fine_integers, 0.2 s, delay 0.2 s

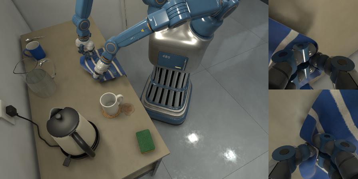R 341 -508 849, 9 -11 -99, -8 99 -11, 0, tips 0 -7 111, 16 8 114, -16 9 114. L 481 -362 855, 36 -43 -83, 92 1 39, 0, tips 0 8 111, 18 -6 114, -17 -7 114. Camera 951 52 1584, -51 -22 -83, -33 94 -4
34060,-50750,84873,-1313,30444,-1669,0,0,-735,11073,1605,782,11371,-1597,879,11358,48094,-36203,85543,18786,17300,-366,0,0,793,11126,1819,-560,11353,-1666,-716,11390

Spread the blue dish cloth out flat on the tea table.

37409,-54376,84105,-734,29924,-2249,34,0,-327,10771,1476,286,11044,-1520,443,11072,51571,-39811,84910,16927,16344,-650,11,0,255,10749,1503,-175,11063,-1500,-273,11141
